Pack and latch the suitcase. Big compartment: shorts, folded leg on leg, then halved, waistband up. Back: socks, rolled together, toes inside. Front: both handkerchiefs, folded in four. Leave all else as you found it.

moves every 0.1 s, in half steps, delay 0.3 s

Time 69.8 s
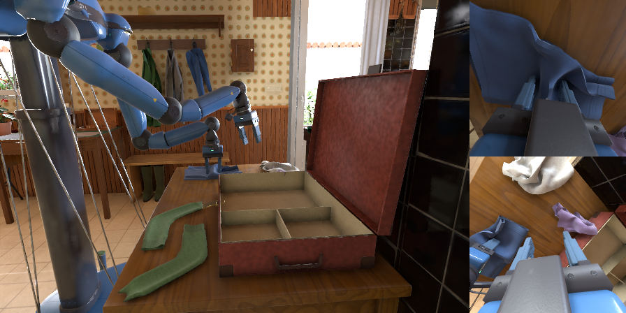C514 R519554529526597502578480440060e441514480 L473594552500600499600500504047e394550545

L500506500498500500490
L498504500500500500490
L498506500500500502490
L498506500500500502490
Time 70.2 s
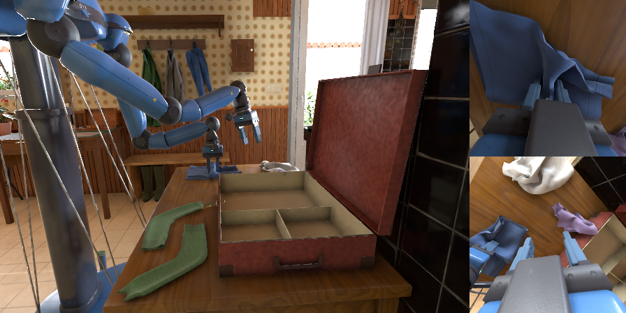C514 R519554529526597502578480440060e441514480 L473594552500600499600500504029e395550545

L500506500500500500491
L500506500500500500494
L500506500500500500494
L500506500
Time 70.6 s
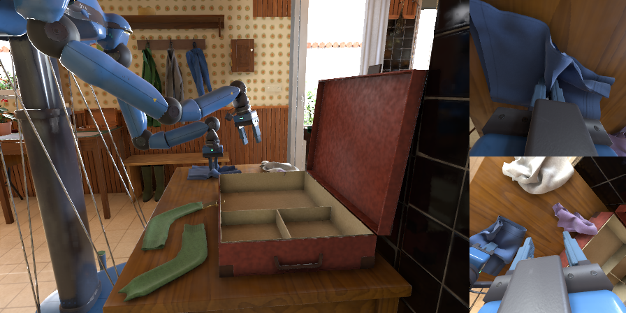C514 R519554529526597502578480440060e441514480 L473594552499600499600501504013e395550545

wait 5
L500504500
hold
L500506500
hold
hold
hold
